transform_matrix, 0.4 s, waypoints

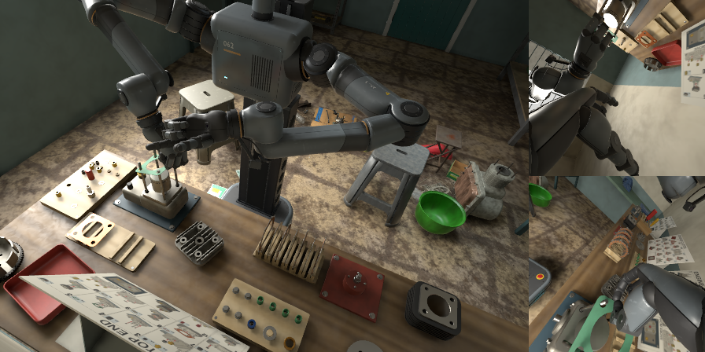R 459 -63 183, 8 -12 -99, 9 99 -11, 0, tips 18 38 106, 24 51 109, 6 44 67, -13 41 59. L 581 44 400, 91 -36 20, 25 87 43, 71, tips 17 13 122, 29 -105 124, 6 -44 75, -13 -40 67. Base. Camera 947 399 832, -65 -24 -72, -43 90 9
right matrix: -0.993 0.089 0.080 0.459 0.079 0.990 -0.118 -0.063 -0.090 -0.111 -0.990 0.183; gripper: 0.000; thumb: 0.018 0.038 0.106; index: 0.024 0.051 0.109; middle: 0.006 0.044 0.067; ring: -0.013 0.041 0.059
left matrix: 0.326 0.249 0.912 0.581 0.342 0.868 -0.359 0.044 -0.881 0.429 0.198 0.400; gripper: 0.071; thumb: 0.017 0.013 0.122; index: 0.029 -0.105 0.124; middle: 0.006 -0.044 0.075; ring: -0.013 -0.040 0.067
base: 0.000 0.000 0.000

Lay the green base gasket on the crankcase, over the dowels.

right matrix: -0.993 0.089 0.080 0.459 0.079 0.990 -0.117 -0.064 -0.090 -0.110 -0.990 0.182; thumb: 0.018 0.039 0.106; index: 0.024 0.047 0.106; middle: 0.006 0.045 0.067
left matrix: -0.378 -0.130 0.917 0.589 -0.298 0.955 0.013 0.068 -0.877 -0.268 -0.399 0.333; index: 0.029 -0.105 0.123; ring: -0.013 -0.041 0.067
base: 0.000 0.000 -0.001
